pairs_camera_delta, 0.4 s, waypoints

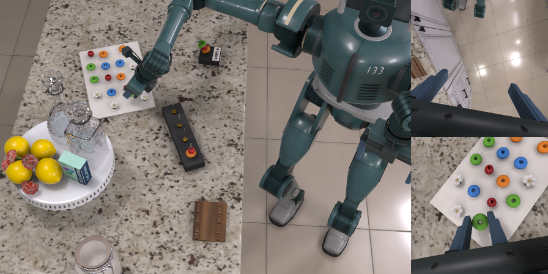R -232 -144 1880, -45 31 84, 45 -74 51, 28. L 406 64 1379, 0 56 83, 84 45 -31, 110. Base. Camera 1526, 0 -56 -83

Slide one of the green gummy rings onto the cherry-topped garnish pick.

R: position x=+70 y=+30 z=-102 rotation rx=+0.2 ry=-13.7 rz=-20.1 grip=-8 | L: position x=+0 y=+0 z=+0 | base forward=+0 left=+0 turn_left=+0.0
